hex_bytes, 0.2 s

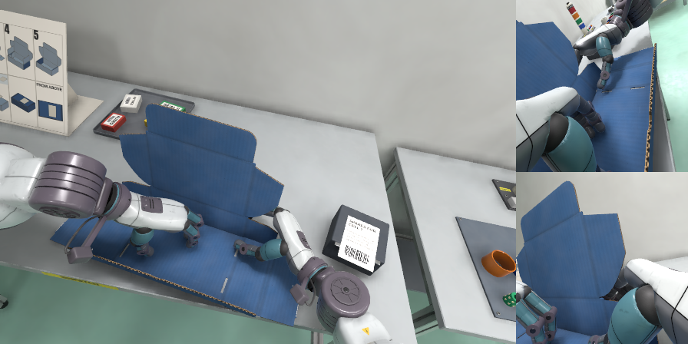R 39 555 318, -78 55 30, 12 -34 93, 43, tips 21 26 153, 30 88 154, 6 91 155. L -123 576 282, 0 100 0, -93 0 -37, 66, tips 21 -15 153, 30 -101 154, 6 -101 154. Base. Camera 599, 9 74 67, 99 -13 0

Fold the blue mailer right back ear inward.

7F3804802800800800A388008008007F38127FE8008008008008008008008008006EE800800800800800800800800800800800800
